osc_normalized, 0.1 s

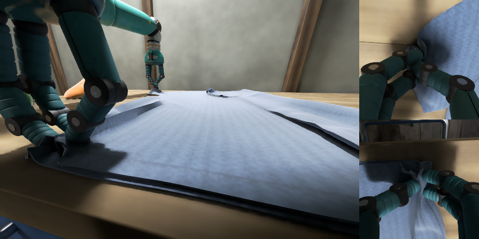R 221 171 835, -1 5 -100, -22 97 5, 2, tips 0 -8 140, 12 11 144, -12 11 143. L 675 404 861, 0 1 -100, 22 -97 -1, 0, tips 0 -4 140, 12 -4 146, -12 9 140. Base. Head 25 18. Camera 171 39 879, 86 40 -31, 42 -91 0

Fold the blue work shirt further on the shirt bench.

[-0.002, -0.010, 0.000, 0.019, 0.006, 0.001, 0.80, 0.000, -0.023, 0.012, 0.000, 0.019, 0.008, 0.000, 0.019, 0.008, 0.000, 0.000, 0.000, 0.000, 0.000, 0.000, 1.00, 0.000, 0.000, 0.000, 0.000, 0.000, 0.000, 0.000, 0.000, 0.000, 0.000, 0.000, 0.000, 0.000, 0.000]
